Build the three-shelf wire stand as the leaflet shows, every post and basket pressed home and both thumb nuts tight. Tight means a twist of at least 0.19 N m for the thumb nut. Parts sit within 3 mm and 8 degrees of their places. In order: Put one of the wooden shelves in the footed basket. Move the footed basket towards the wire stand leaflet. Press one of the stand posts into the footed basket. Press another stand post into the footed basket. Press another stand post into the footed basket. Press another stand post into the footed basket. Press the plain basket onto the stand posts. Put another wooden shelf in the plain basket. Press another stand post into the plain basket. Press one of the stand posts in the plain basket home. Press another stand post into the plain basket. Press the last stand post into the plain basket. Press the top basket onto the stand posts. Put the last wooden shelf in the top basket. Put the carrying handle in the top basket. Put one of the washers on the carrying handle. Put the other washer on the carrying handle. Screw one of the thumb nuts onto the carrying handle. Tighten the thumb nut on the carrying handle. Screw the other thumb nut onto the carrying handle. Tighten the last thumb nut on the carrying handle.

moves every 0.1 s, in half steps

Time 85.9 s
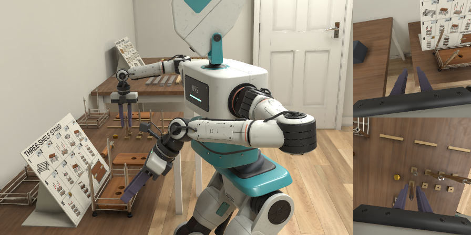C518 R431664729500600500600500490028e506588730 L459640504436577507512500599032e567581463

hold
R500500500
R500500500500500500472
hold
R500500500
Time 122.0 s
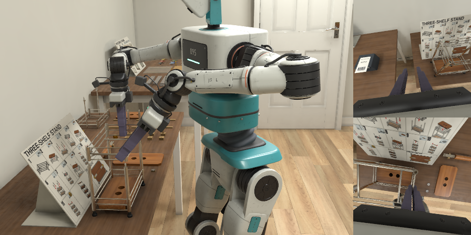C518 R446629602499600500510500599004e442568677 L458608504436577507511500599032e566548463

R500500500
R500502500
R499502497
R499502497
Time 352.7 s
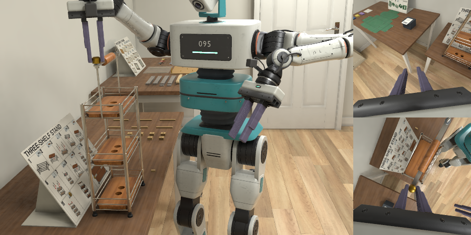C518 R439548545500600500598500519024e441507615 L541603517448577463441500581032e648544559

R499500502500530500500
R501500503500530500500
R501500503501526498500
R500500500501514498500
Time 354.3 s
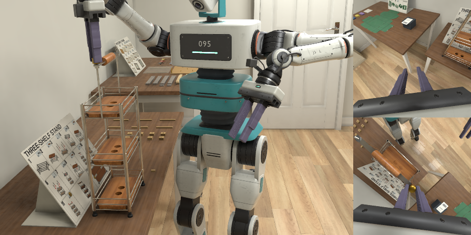C518 R439548545501600500542499409024e442506616 L541603517448577463441500581032e648544559

R500500500500570500500
R500500500500570500500
R502500501500572500500
R502500501500572500500
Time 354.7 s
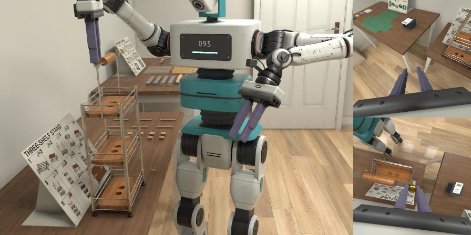C518 R439548545501600499490499401024e443505617 L541603517448577462441500581032e648544559

R500500500501570498500
R500500500501570498500
R502500501500570500500
R502500501502570501500
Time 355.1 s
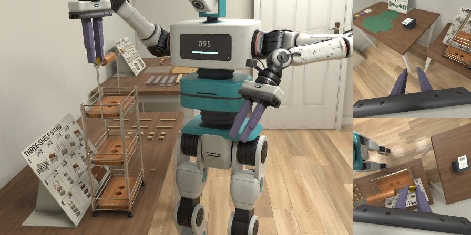C518 R439548545500600499441499419024e443504617 L541603517448577462441500581032e648544559

R500500500501570498500
R500500500500570500500
R502500501500570500500
R502500501500560500500
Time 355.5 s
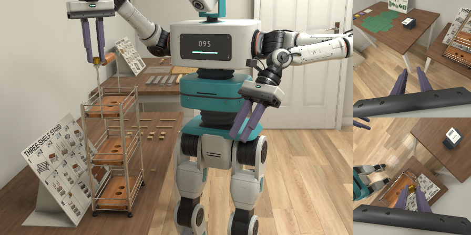C518 R439548545500600499409500459024e444503617 L541603517448577463441500581032e648544559

R500500500500532500500
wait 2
R500500500500500500515
R500500500500500500514
hold
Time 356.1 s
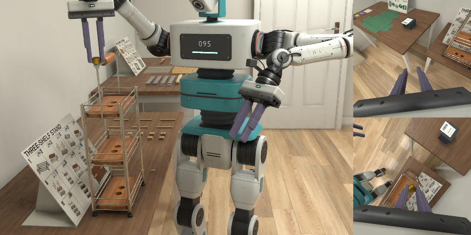C518 R439548545500600499405500467024e445502617 L541603517448577462441500581032e648544559

hold
hold
hold
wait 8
R500500500500490500500
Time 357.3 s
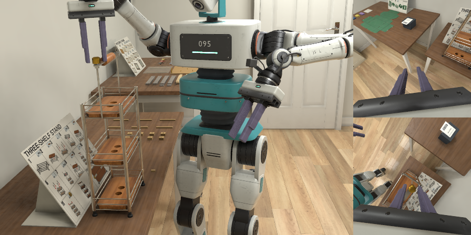C518 R439548545500600499406500466038e445502617 L541603517448577462441500581032e648544559

R500500500500466500500
R500500500500446500500
R500500500500440500500
R501500498500440500500
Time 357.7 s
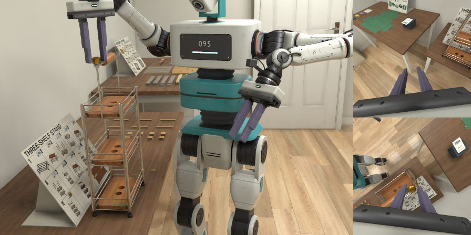C518 R439548545501600499426500433038e444503617 L541603517448577462441500581032e648544559

R498500499500440500500
R500500500500438500500
R500500500500438500500
R500500500500438500500
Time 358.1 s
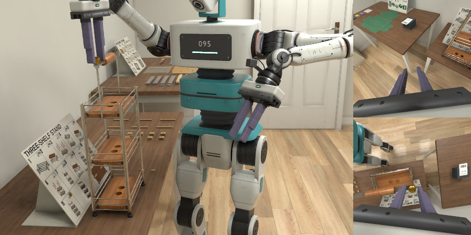C518 R439548545501600499464500407038e443505616 L541603517448577462441500581032e648544559

R500500500499438502500
R500500500499440502500
R501500498500440500500
R501500498500438500500
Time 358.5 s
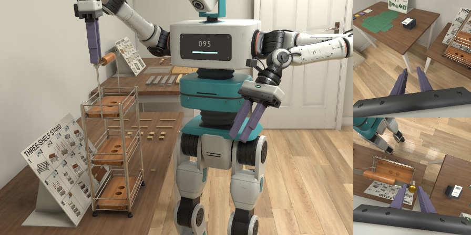C518 R439548545501600499509499400038e442506616 L541603517448577462441500581032e648544559

R500502500500438500500
R499500502500438500500
R500500500500438500500
R500500500500440500500
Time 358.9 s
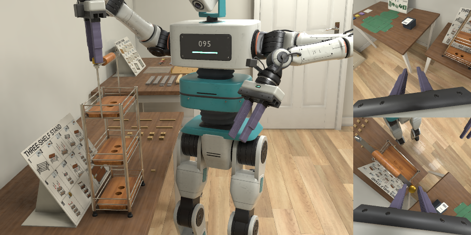C518 R439549545501600500553499415038e441507615 L541603517448577462441500581032e648544559

R500500500500440500500
R500500500500438500500
R500500500500438500500
R500500500500440500500
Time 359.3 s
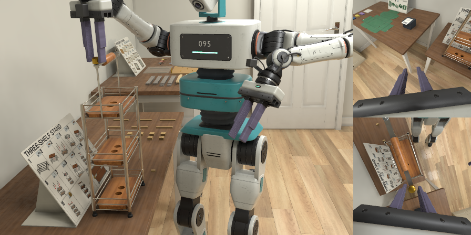C518 R439548545501600500585499448038e441508615 L541603517448577462441500581032e648544559

R500500500500440500500
R500500500498438499500
R500500500498438499500
R500500500500438500500
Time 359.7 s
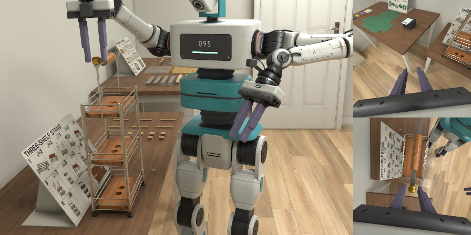C518 R439548545501600500600499492038e440509615 L541603517448577462441500581032e648544559

R500500500500438500500
R500500500500440500500
R498500499500450500500
R500500500500472500500
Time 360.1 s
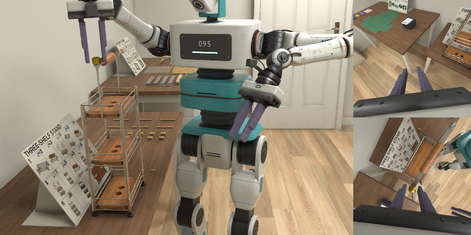C518 R439548545501600501595499532038e440510614 L541603517448577462441500581032e648544559

hold
R500500500
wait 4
R500500500500500500497
hold
hold
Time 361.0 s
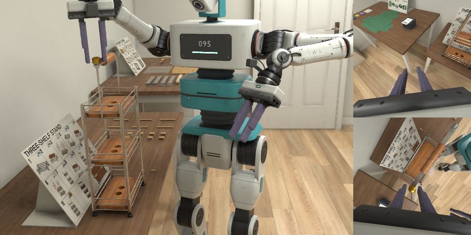C518 R439549545501600501595499533038e440510614 L541603517448577462441500581032e648544559

hold
R500500500500500500497
hold
R500500500500500500497
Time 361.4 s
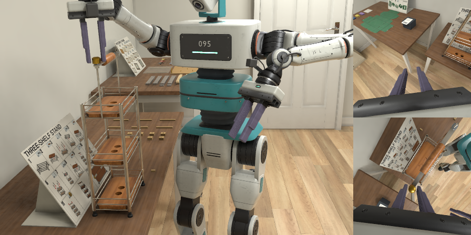C518 R439549545501600501595499533032e440510614 L541603517448577462441500581032e648544559

hold
R500500500500500500497
hold
R500500500500500500497
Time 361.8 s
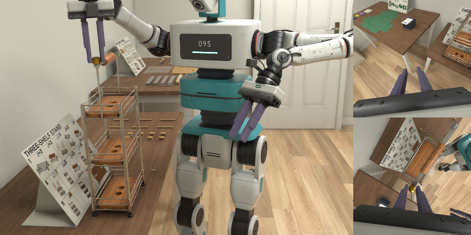C518 R439549545501600501595499533026e440510614 L541603517448577462441500581032e648544559

hold
R500500500500500500497
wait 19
R500500500500512500500
R500500500500542500500
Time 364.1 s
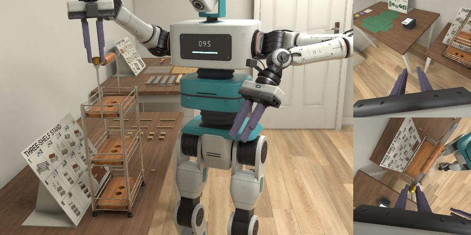C518 R439549545501600501596499529024e440510614 L541603517448577462441500581032e648544559

R500500500500568500500
R500500500500578500500
R500500500500580500500
R500500500500580500500
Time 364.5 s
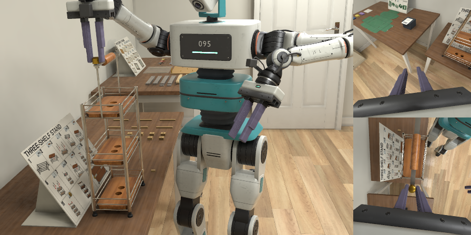C518 R439549545501600500597499475024e440509615 L541603517448577462441500581032e648544559

R500500500501580498500
R500500500501580498500
R500500500500580500500
R500500500500578500500
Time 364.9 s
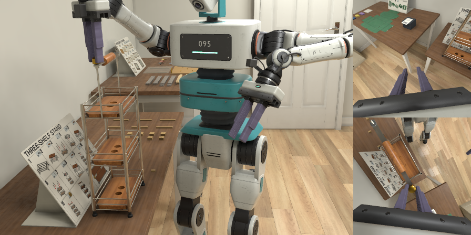C518 R439549545501600500566499425024e440509615 L541603517448577462441500581032e648544559

R500500500500578500500
R500500500502580501500
R500500500500580500500
R500500500500580500500
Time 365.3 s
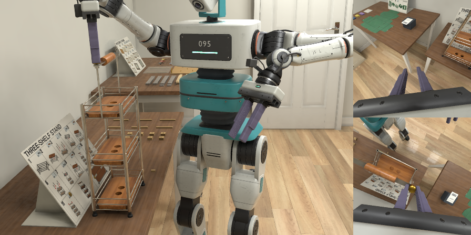C518 R439549545501600499512499401024e440508616 L541603517448577463441500581032e648544559

R500500500501580498500
R500500500501578498500
R500500500500578500500
R500500500500580500500
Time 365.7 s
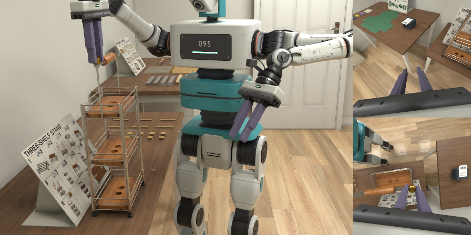C518 R439549545501600499454499411024e441507616 L541603517448577462441500581032e648544559

R500500500500580500500
R500500500500580500500
R500500500500580500500
R500500500500566500500
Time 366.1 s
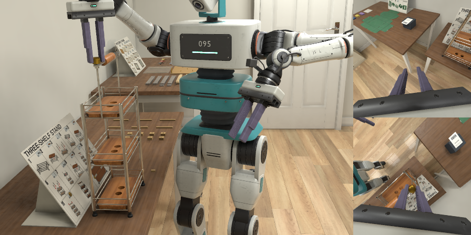C518 R439549545500600498412499453024e441506617 L541603517448577462441500581032e648544559

R500500500501536498500
hold
hold
R500500500500500500514
hold
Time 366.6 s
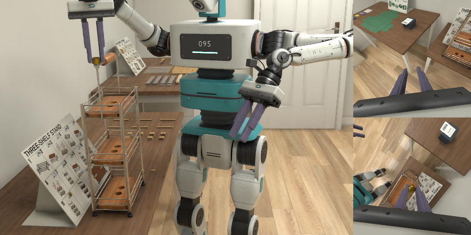C518 R439549545500600499405500468024e442505616 L541603517448577462441500581032e648544559

hold
hold
hold
hold
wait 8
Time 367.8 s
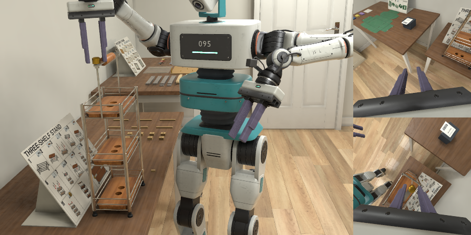C518 R439549545501600499405500468038e442505616 L541603517448577462441500581032e648544559

R500500500500490500500
R500500500500466500500
R500500500500448500500
R500500500500440500500
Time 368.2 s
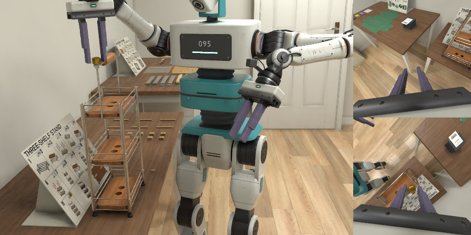C518 R439549545501600499418500443038e442506616 L541603517448577462441500581032e648544559

R500500500500438500500
R500500500500438500500
R500500500500438500500
R500500500500438500500
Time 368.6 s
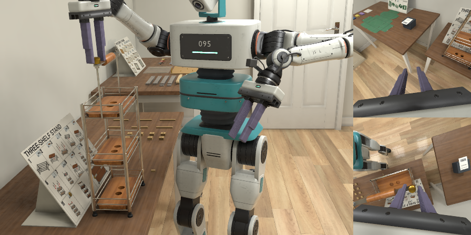C518 R439549545501600499453500412038e441507615 L541603517448577462441500581032e648544559

R500500500500440500500
R500500500499440502500
R500500500500438500500
R500500500500438500500
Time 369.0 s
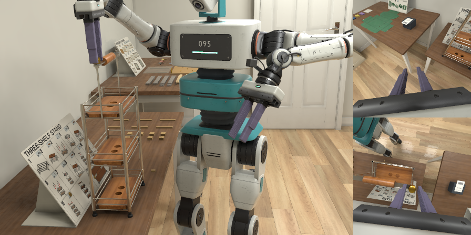C518 R439549545501600500497500400038e441508615 L541603517448577462441500581032e648544559

R500502500500438500500
R500500500500438500500
R500500500500440500500
R501500498498440499500
